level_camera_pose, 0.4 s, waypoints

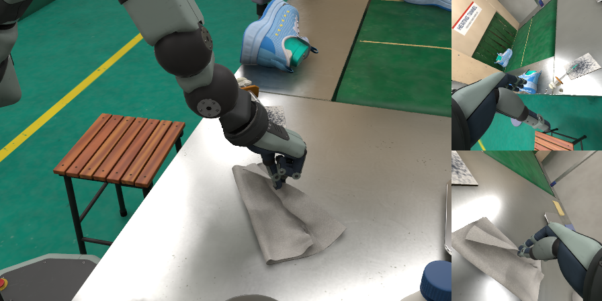R 61 497 611, 1 100 0, 98 -1 19, 0, tips 9 34 105, 14 41 105, 6 37 54, -9 35 48. L -108 307 941, 0 100 0, -90 0 -43, 81, tips 13 10 103, 18 -89 104, 3 -89 105, -11 -90 102. Camera 543, -3 58 81, 100 5 0
R515624403501600500598499519000t500500500i500500500m500500500r500500500 L473577485500600500410500457081t500500500i500500500m500500500r500500500

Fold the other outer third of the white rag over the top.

R513623403509600502598490519000t504512496i501492497
